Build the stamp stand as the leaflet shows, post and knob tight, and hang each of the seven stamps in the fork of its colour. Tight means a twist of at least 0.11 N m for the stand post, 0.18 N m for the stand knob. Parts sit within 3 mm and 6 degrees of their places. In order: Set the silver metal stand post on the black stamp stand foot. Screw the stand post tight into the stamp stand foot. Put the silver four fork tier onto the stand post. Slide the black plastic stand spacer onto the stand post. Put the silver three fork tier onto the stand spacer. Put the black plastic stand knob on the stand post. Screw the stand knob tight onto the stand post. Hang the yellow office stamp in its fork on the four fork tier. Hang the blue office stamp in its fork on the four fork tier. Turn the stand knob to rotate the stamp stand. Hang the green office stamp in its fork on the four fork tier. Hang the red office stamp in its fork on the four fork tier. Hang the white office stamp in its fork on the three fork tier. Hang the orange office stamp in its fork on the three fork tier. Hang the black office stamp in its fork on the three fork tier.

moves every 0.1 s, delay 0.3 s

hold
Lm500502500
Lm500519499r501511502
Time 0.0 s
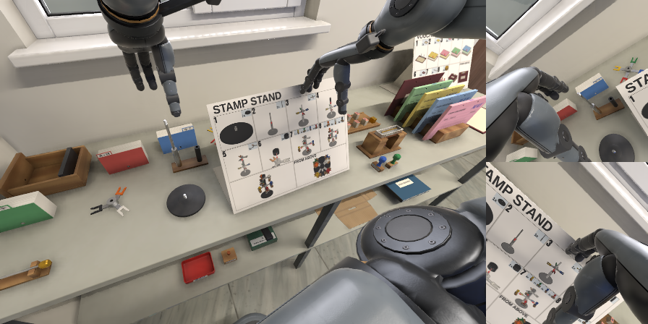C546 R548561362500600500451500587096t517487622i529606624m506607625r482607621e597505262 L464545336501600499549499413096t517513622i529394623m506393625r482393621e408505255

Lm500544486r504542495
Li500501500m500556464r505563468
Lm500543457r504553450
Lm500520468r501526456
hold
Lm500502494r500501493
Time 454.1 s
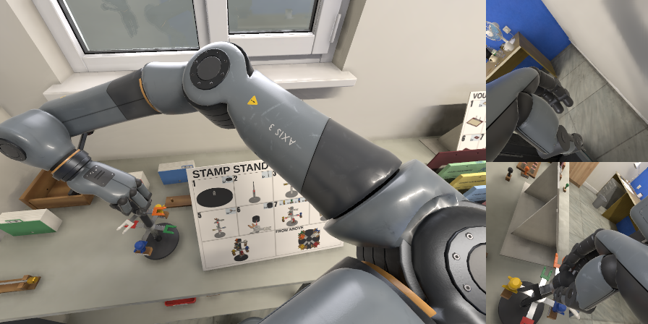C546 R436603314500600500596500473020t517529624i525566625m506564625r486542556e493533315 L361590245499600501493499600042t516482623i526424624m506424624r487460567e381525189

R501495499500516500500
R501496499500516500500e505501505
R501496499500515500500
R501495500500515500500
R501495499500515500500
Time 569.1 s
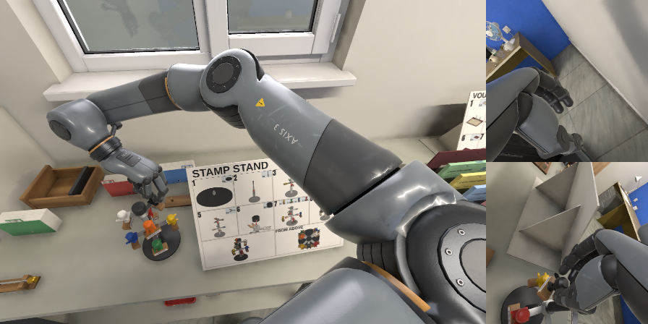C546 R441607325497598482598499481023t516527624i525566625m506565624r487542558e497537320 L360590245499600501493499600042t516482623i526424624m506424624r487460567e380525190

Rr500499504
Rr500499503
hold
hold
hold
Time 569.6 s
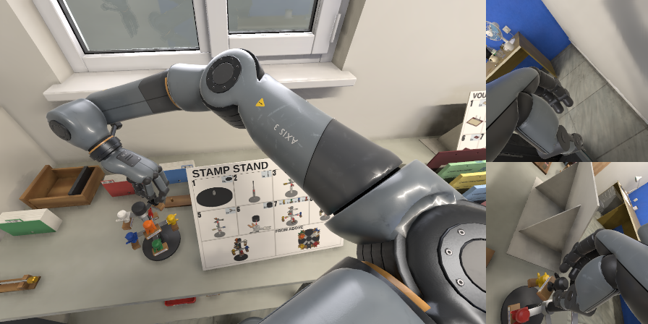C546 R441607325497598482598499481027t517525623i525568625m506568624r487540566e497537320 L360590245499600501493499600042t516482623i526424624m506424624r487460567e380525190

R501496500
R501493500
R500489500
R500485500
R500480500
R499478499
R498478498502500500500
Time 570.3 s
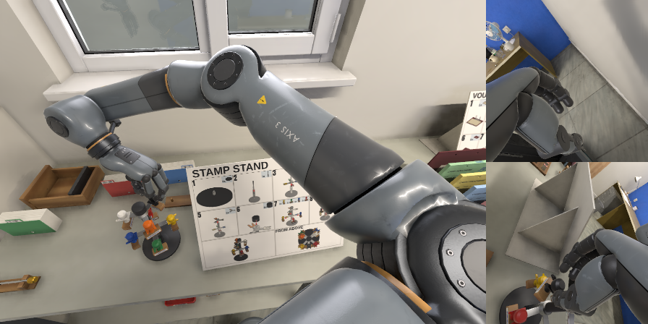C546 R441604325497598482598499481027t517525623i525568625m506568624r487540567e497535320 L360590245499600501493499600042t516482623i526424624m506424624r487460567e380525190

R497479497503500500500e498483493
R497479494505499499500
R496479490506499499500e496481489
R495480487507500499500
R495481486507500499500
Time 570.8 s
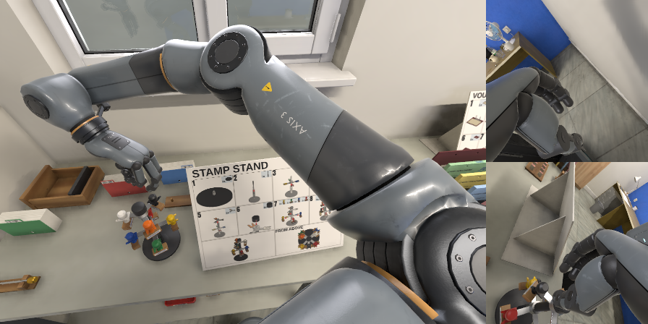C546 R440593324497599484598500481027t517525623i525568625m506568624r487540567e498528319 L360590245499600501493499600042t516482623i526424624m506424624r487460567e380525189

R495483485506500499500e495484487
R496485485505500499500
R496486484505500499500e495485486
R496486482505500499500
R495487481505500499500
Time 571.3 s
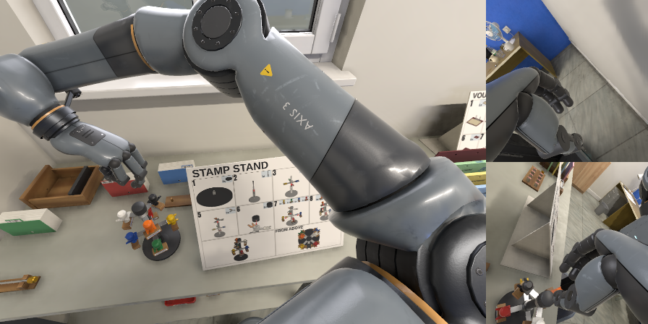C546 R437582318499600497598500482027t517525623i525568625m506568624r487540567e495519312 L360590245499600501493499600042t516482623i526424624m506424624r487460567e380525190

R495488480504500499500
R496490481504500499500
R497492484503500500500
R498495488502500500500
R499497491
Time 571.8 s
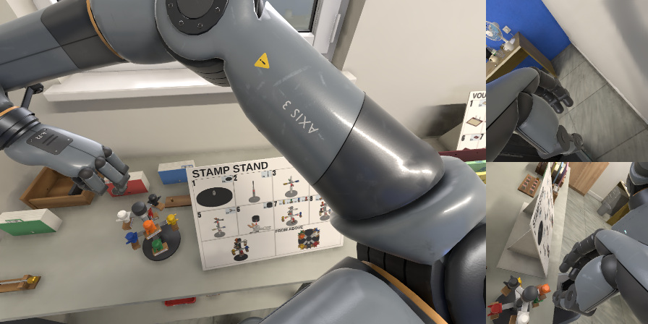C546 R435575308501600506598500482027t517525623i525568625m506568624r487540567e492513305 L360590245499600501493499600042t516482623i526424624m506424624r487460567e380525190

R499499495501500500500
R500499499
hold
hold
hold
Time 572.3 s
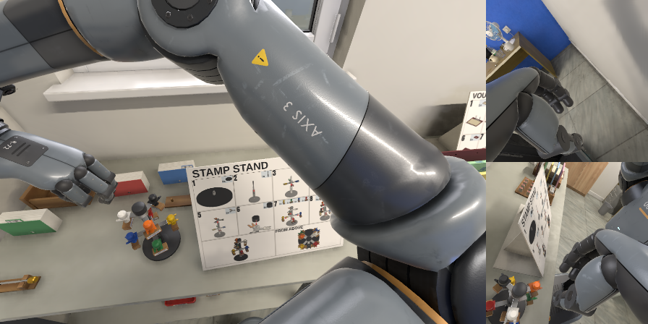C546 R433573302502599510598500482027t517525623i525568625m506568624r487540567e491511302 L360590245499600501493499600042t516482623i526424624m506424624r487460567e380525190

hold
hold
hold
hold
hold
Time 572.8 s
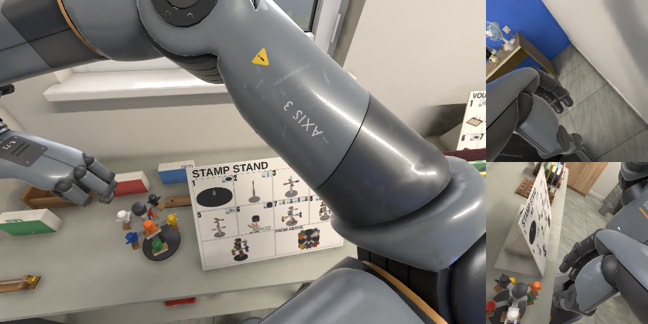C546 R434572302501599511598500482027t517525623i525568625m506568624r487540567e491511302 L360590245499600501493499600042t516482623i526424624m506424624r487460567e380525190

R500500500
hold
